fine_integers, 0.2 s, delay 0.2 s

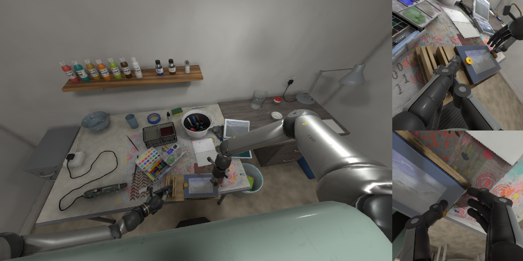R 404 -184 47, 0 1 -100, 60 -80 -1, 36, tips 0 -27 145, 23 26 146, 0 26 146, -23 26 147. L 360 101 73, 56 -69 -46, -54 -73 43, 0, tips 0 -22 142, 23 -3 154, 0 -34 158, -23 -16 156. Base. Head -9 52. Camera 129 -11 888, 61 -9 -78, -15 -99 0
40357,-18436,4668,-29714,-9917,-72,3568,0,-2720,14514,2303,2571,14641,0,2618,14636,-2303,2561,14667,36015,10096,7258,21944,-4301,10370,0,0,-2208,14239,2303,-315,15444,0,-3362,15785,-2303,-1610,15649,0,0,0,-1507,8991

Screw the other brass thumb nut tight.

40209,-18571,4565,-29759,-9868,-28,2401,0,-2482,14512,2303,1771,14641,0,1730,14641,-2303,1647,14674,35957,10150,7078,21945,-4306,10346,0,0,-3687,13209,2303,-945,15577,0,-1646,15678,-2103,-1725,15668,-6,-8,2,-1530,8986
